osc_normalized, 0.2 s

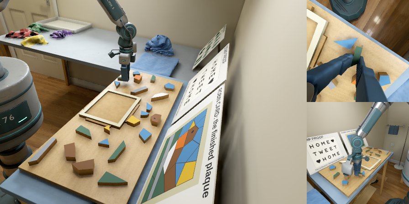R 300 510 46, 1 0 -100, -48 88 -1, 15. Camera 887 -199 554, -41 71 -58, 83 55 9

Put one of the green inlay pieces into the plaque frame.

[-0.003, -0.005, 0.098, 0.000, 0.000, 0.000, 0.75]
